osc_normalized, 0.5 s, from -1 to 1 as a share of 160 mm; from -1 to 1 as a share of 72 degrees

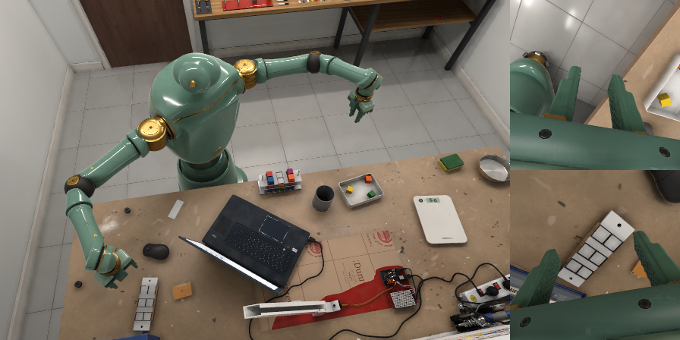R 411 -623 913, 0 0 -100, -12 99 0, 78. L 553 483 980, 0 0 -100, 95 -30 0, 31. Base. Camera 917 -484 2036, -38 37 -85, 69 72 0

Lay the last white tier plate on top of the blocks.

[0.424, -0.059, -0.165, -0.001, 0.002, -0.487, -0.42, 0.000, 0.000, 0.000, 0.000, 0.000, 0.000, 0.44, 0.000, 0.000, 0.000]
